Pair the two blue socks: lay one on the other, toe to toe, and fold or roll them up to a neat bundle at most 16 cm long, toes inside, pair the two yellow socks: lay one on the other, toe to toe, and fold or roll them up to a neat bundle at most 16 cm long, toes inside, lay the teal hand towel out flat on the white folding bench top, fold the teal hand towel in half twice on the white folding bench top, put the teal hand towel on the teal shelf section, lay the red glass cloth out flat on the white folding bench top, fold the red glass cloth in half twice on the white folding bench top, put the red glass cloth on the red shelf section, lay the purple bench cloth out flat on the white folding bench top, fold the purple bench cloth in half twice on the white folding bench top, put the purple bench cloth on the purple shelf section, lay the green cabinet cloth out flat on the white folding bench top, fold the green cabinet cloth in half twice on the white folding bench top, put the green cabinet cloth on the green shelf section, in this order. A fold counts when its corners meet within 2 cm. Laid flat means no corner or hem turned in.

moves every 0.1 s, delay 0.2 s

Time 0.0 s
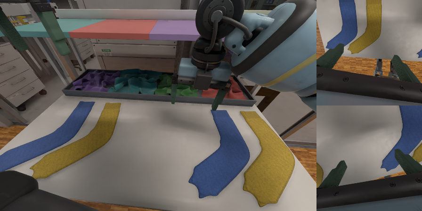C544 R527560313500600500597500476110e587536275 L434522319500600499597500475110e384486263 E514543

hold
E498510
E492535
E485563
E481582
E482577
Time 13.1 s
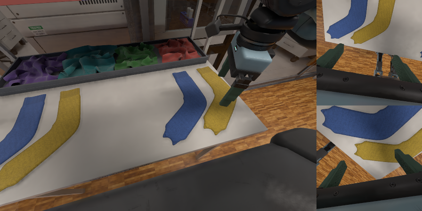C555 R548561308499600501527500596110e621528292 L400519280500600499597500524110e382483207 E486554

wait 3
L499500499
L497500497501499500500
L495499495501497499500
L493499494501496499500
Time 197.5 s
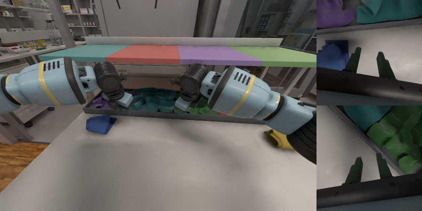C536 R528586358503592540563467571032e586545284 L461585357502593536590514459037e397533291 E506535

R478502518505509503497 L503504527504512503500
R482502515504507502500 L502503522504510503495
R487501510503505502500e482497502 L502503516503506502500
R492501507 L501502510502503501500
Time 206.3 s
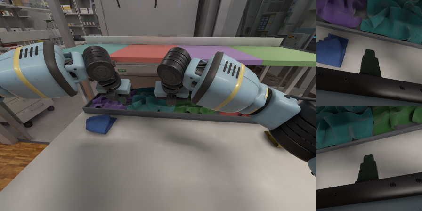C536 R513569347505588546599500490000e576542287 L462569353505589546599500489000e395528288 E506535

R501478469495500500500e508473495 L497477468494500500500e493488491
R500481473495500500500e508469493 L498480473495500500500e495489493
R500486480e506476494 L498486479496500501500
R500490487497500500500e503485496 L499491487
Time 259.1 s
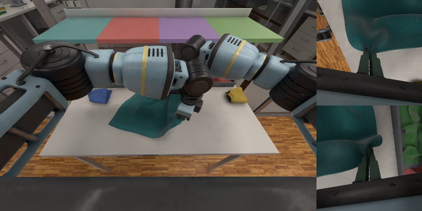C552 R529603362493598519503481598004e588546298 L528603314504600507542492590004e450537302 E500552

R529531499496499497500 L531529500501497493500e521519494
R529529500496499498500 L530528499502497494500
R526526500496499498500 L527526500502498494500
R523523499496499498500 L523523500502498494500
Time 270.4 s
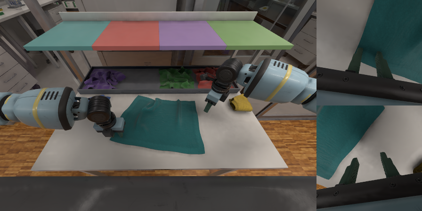C552 R564616338500600500562500579050e617551282 L450632307500600499600500500030e383549282 E500552

R496499509501492500503
R496500508500492500500 L499502499
R497500508500492500497 L499502498
R498501508500492500500 L499502495
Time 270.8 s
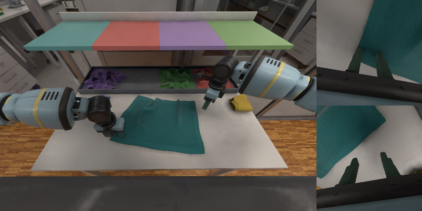C552 R562616343500600500550500586053e614552285 L450632307500600499600500500030e383550283 E500552

R497501507500492500500 L499502493
R496501506500492500500 L499502491
R497501507500492500500 L499502489
R497502507500492500500 L498502488
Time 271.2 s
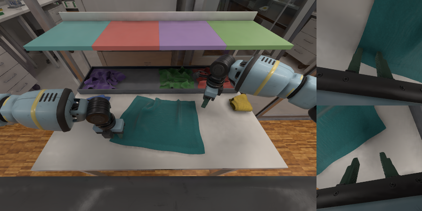C552 R561616346500600500539500592047e611552287 L450632306500600500600500500030e382550282 E500552

R497502507500492500497 L498502488
R497502506501492500500 L498502487
R497502506501493500496 L498502487
R498502505500493500500e495497504 L498502487
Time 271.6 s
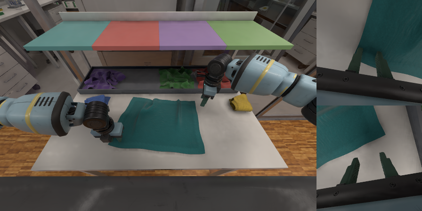C552 R560617349500600500528500596044e608553288 L450632301500600500600500500030e381550280 E500552

R498502505500493500500 L498502488
R499501505500494500500 L498502489
R499501505500494499500 L499502490
R499501504500495500500 L499502492
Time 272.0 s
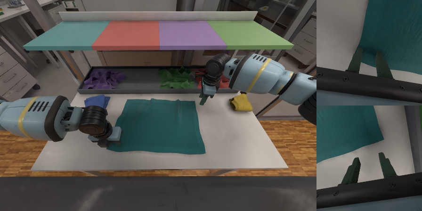C552 R559617351500600500517500598043e606552290 L449632296500600500600500500030e379550279 E500552

R499501503500495500503 L499502494
R500501503500496500500 L499501496
R500500503500496500500 L499500497
R500500502500496500495 L499497499
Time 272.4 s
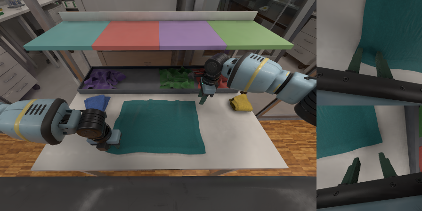C552 R559618352500600500509500600046e605552291 L449632294500600500600500500030e378551278 E500552

R500500501500496500500 L500494500
R500500502500496500500 L500491500
R499500502500497500500 L500489500e499491500
R499500501500498500500 L500488500
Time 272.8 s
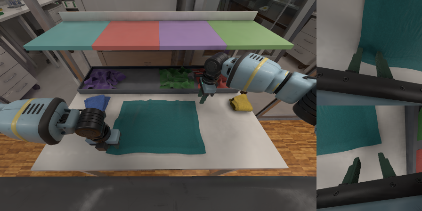C552 R559618353500600500504500600041e604552291 L449630293500600499600500500030e378550278 E500552

R500500501500498500500 L500488500
L500488501500501500500
L499488505500502500500
L496488513500506500500
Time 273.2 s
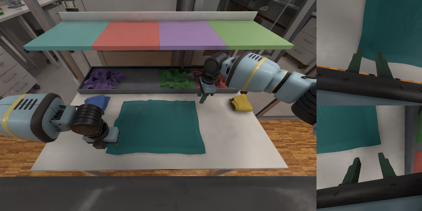C552 R559618354500600500500500600041e603552291 L449625293500600499600500500030e377547277 E500552

L493487521500510500500
L491486529500513500500
L489485535500516500500
L488485538500518500500e503488503
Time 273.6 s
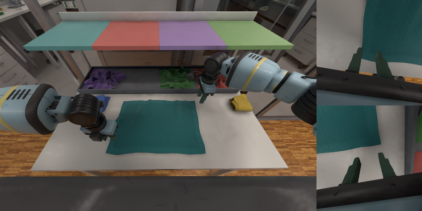C552 R558618354500600500500500600041e603552291 L447620300500600499599500488030e376544277 E500552

L488486539500518500500
L489487537500517500500
L490489533500515500500
L492493524500511501500
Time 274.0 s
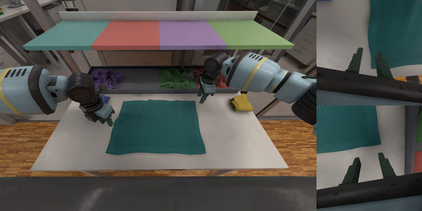C552 R559618354500600500500500600041e603552291 L442613316500600499593499464030e377539277 E500552

L495496515500508501500
L498498508
hold
L500500500
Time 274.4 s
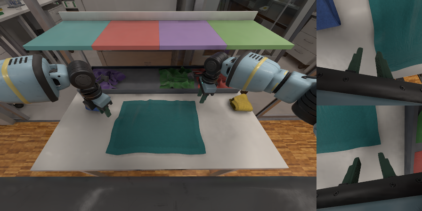C552 R559618354500600500500500600041e603552291 L439610325500600499586500450030e379538279 E500552

hold
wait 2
R500500500500500500504 L500501501501501500503
R500501500500500500503 L501501503500503500505
R499501500 L503502505500506500500
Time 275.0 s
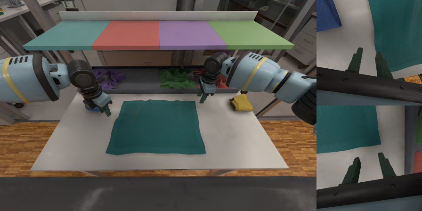C552 R559618354500600500500500600041e603552291 L439610326500600499586500449030e379538280 E500552

R499502500 L504503508500509500503
R498502500 L504504510500511500500
R498502501500500500504 L505505512500513500503
R498502501 L506506514500515500500e511500509
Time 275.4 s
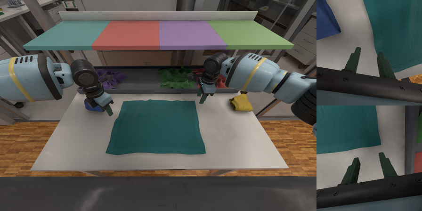C552 R558618354500600500500500600044e603553291 L440611328499600499581500441038e381539281 E500552

R498503500 L507506516500516500503
R497503500 L507506517500517500500
R497504500500500500503 L508507517500518500500
R496503501 L507507518501519500500
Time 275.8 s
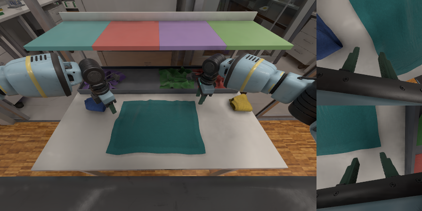C552 R557620354500600500500500600048e602553292 L443614335499600499565500424044e386540285 E500552

R496504501 L507507518501519500505
R497504500 L507508518501518500500
R497504500500500500504 L507509517500518500503
R497505500 L507509517500518500500
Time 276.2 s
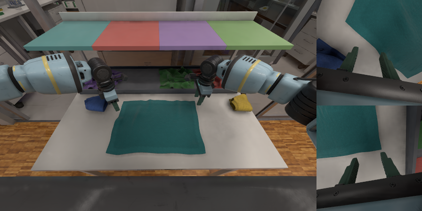C552 R556621354500600500500500600051e601554292 L446617342499600499542500409049e392543290 E500552

R497505501 L507509516500517500503e515504509
R498505501 L506509514501515500500e514503508
R498504500500500499504 L505508513501513500500
R498503501 L504507511501511500500
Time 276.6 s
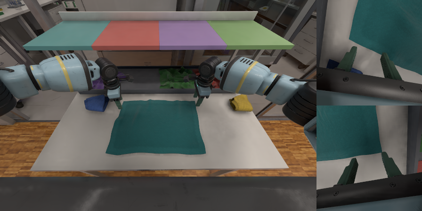C552 R554623354500600500500500600055e600555292 L449621349499600499517500401055e399545293 E500552

R498507500500500500500 L504509508500509500505
R499506500 L502507505500506500500
R500505500 L502507503500504500500
R500505500 L500507502
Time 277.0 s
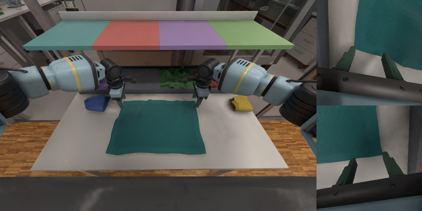C552 R554625354500600500500500600059e599556293 L451624353499600500501500400060e403548295 E500552

R500507500500500500504 L500508501
R500508500 L500509500
R500509500 L500510500
R500509500500500500497 L500509500
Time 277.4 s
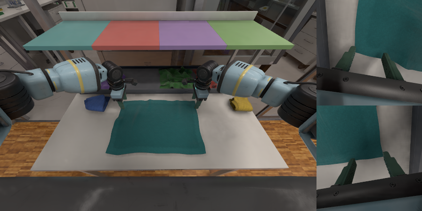C552 R554628355501600500500500600063e598557293 L451628354499600500499500400060e405550296 E500552

R500509500 L500508500
R500508500 L500507500
R500506500 L500506500
R500504500 L500504499
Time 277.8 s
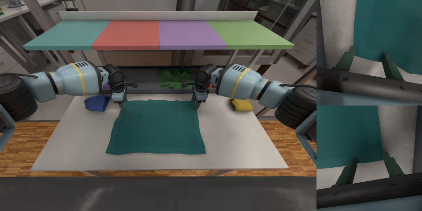C552 R554632355500600500500500600060e597559293 L451631354499600500499500400060e406552296 E500552

hold
L500503500
hold
hold
L499503500
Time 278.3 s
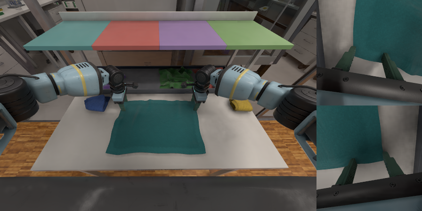C552 R554632355500600500500500600060e597560293 L451632354499600500499500400060e406553296 E500552

hold
R501503500 L497503501
L496503502
L495503503
L495503503
R502504500 L495503502
L495503502
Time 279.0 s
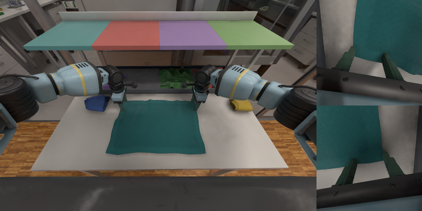C552 R554632355500600500500500600060e597560293 L450632355500600500499500400060e406553296 E500552

L496503502
L496503502
hold
R502503500 L497502501
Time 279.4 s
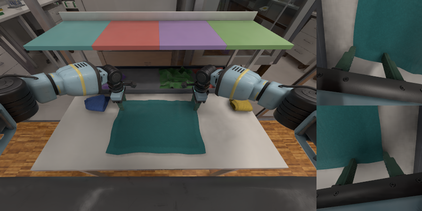C552 R554632355500600500500500600060e597560293 L449632355500600500499500400060e406553296 E500552

R502502500
R501500500e501496501 L498500501
R501498500 L499497501
R501496500 L499495501e499494500
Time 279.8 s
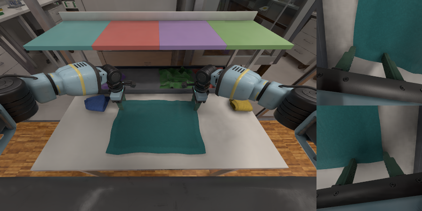C552 R554632355500600500500500600060e597560293 L449632356500600500499500400060e405553296 E500552

R501493500 L499493501e499492500
R500493500 L500493500
R500494500 L500494499
R499496500 L500496499
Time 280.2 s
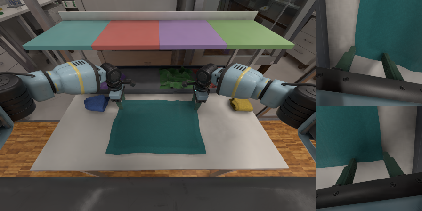C552 R554630354500600500500500600060e598558293 L448630356499600500499500400060e405551296 E500552

R499497500 L500497500
hold
R500499500
hold
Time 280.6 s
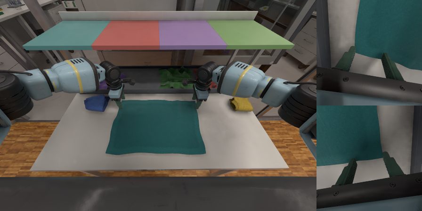C552 R554628354500600500500500600060e598557293 L448628355499600500499500400060e404550296 E500552

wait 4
L499501500
hold
hold
hold
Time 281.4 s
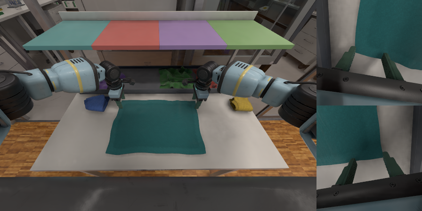C552 R554628354500600500500500600060e598557293 L448628356499600500499500400060e404550296 E500552

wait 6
R499503500 L500503500
R498506500 L500507500
R499508500 L500508501
R500507500500500501500 L500507501
R500506500 L500505500
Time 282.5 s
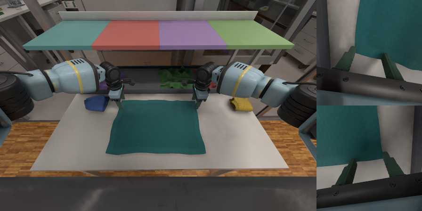C552 R554629354500600500500500600060e598558293 L448629356499600500499500400060e405551296 E500552

R500505500 L500505499
R500504500 L500504500
R500503500 L500504500
hold
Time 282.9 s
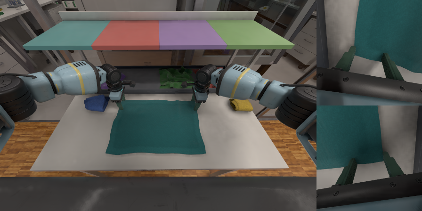C552 R554632354500600500500500600060e598559293 L448632356499600500499500400060e405552296 E500552

hold
R500504499500500500490 L500504498500500500490
R500505497500500500490 L500505497500500500490
R500505496500500499490 L500505496500499500490
R500505496499500499490 L500505496499500500490
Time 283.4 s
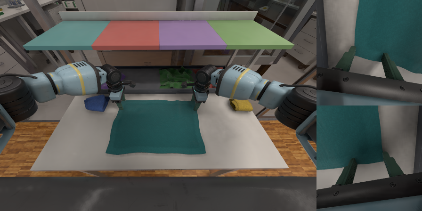C552 R554632355499600500500500600053e598559293 L448632356499600500499500400054e405552296 E500552

R501505496499500500493 L499505496500500500492
R501505495500500500490 L499505496500500500490
R501505495 L499505495
R501505495500500500492 L499505495499500500490
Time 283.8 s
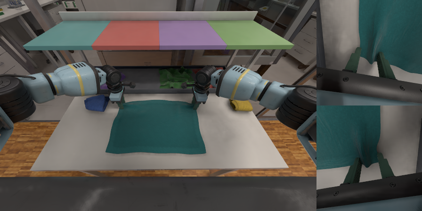C552 R553632353500600500500500600036e598560293 L448632354500600500500500400037e404552296 E500552

R500505495 L499505495499500500490
R501505496499500499492 L499505496500500500493
R501505495 L499505495
R501505495500500500494 L499505495499500501494
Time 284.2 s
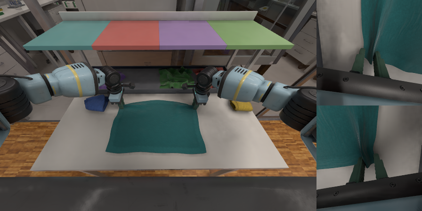C552 R553632352499600501500499600021e600559292 L448632353500600500500500400020e403552295 E500552

R501505495 L500505495499500501500
R501505495 L500505495
R500505495 L499505494
R500505494 L499505495
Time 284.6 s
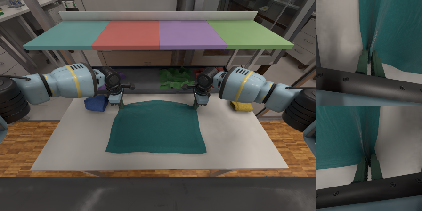C552 R554632350499600501500499600009e602559291 L448632351499600500500500400009e401552295 E500552

hold
L500505497
hold
hold
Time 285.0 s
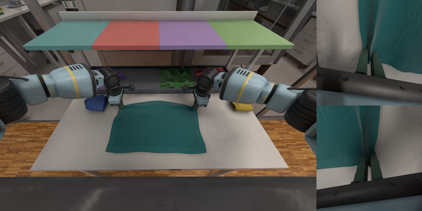C552 R553632349499600501500499600009e603559291 L448632350500600501500501400009e400552294 E500552

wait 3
R501502497 L499501498
R501497496499500499500 L499497497
R501490495 L499490496500500500495e495491498
R500484495500500499495 L500483496501500500500e493487497
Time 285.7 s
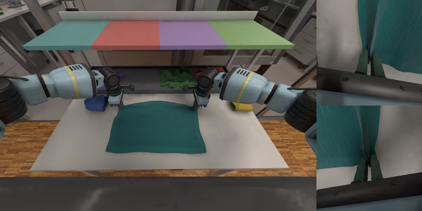C552 R553632348499600501500499600008e603559290 L448632349499600500500500400008e400551294 E500552

R499480494501500500500 L500479494502500500500e491486496
R499480492502500500500 L500481492502500500500
R499479490503500500500 L499480489502500500500
R499480485503500500500e513487494 L499480485503500500500
